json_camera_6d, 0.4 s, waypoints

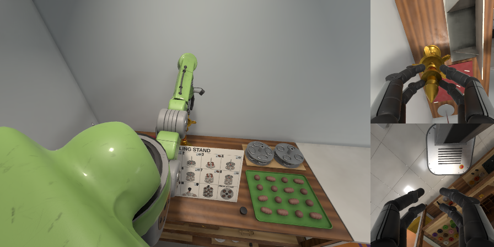R 237 706 480, 0 74 67, -64 -51 57, 29, tips 18 -23 147, 18 23 146, -18 23 146, -18 -23 147. L 9 -78 813, 0 74 67, -34 63 -70, 28, tips 18 22 146, 18 -22 147, -18 -22 147, -18 23 147. Base. Head 50 42. Camera 1654, 0 -74 -67
{"right": {"position": [0.237, 0.706, 0.480], "rotation": [-0.765, 0.431, -0.479, -0.644, -0.512, 0.568], "gripper": 0.029, "thumb": [0.018, -0.023, 0.147], "index": [0.018, 0.023, 0.146], "middle": [-0.018, 0.023, 0.146], "ring": [-0.018, -0.023, 0.147]}, "left": {"position": [0.009, -0.078, 0.813], "rotation": [0.940, 0.224, -0.255, -0.340, 0.630, -0.699], "gripper": 0.028, "thumb": [0.018, 0.022, 0.146], "index": [0.018, -0.022, 0.147], "middle": [-0.018, -0.022, 0.147], "ring": [-0.018, 0.023, 0.147]}, "base": [0.000, 0.000, 0.000], "head": [0.871, 0.733]}

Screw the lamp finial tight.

{"right": {"position": [0.238, 0.705, 0.481], "rotation": [-0.765, 0.432, -0.478, -0.644, -0.513, 0.567], "gripper": 0.029, "thumb": [0.018, -0.023, 0.147], "index": [0.018, 0.023, 0.146], "middle": [-0.018, 0.023, 0.146], "ring": [-0.018, -0.023, 0.147]}, "left": {"position": [0.007, -0.075, 0.810], "rotation": [0.857, 0.342, -0.385, -0.515, 0.577, -0.634], "gripper": 0.013, "thumb": [0.018, 0.013, 0.146], "index": [0.018, -0.014, 0.147], "middle": [-0.018, -0.020, 0.147], "ring": [-0.018, 0.015, 0.147]}, "base": [0.000, 0.000, -0.001], "head": [0.871, 0.733]}
